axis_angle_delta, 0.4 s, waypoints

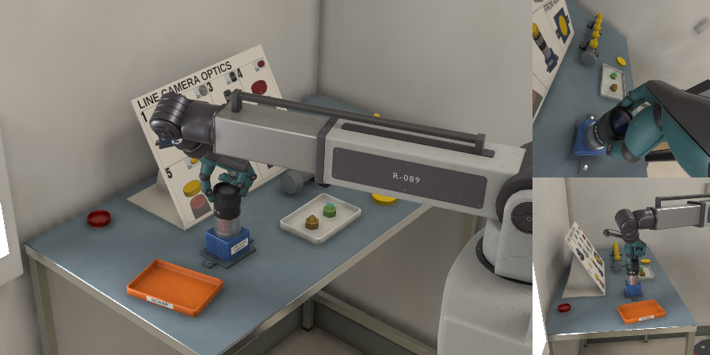R 646 -11 148, 1 -1 -100, -59 -81 0, 49, tips 15 15 122, 24 78 123, 7 79 123, -8 29 64, -17 31 56. Camera -174 1270 1079, 43 -75 -51, -87 -50 1

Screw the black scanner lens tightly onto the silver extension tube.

position: -0.2 0.1 -0.1; rotation: 0.64 0.74 0.23 0.6; gripper: 5.2; thumb: 0.0 -0.2 0.0; index: 0.0 0.2 0.0; middle: 0.0 0.2 0.0; little: 0.0 0.0 0.1
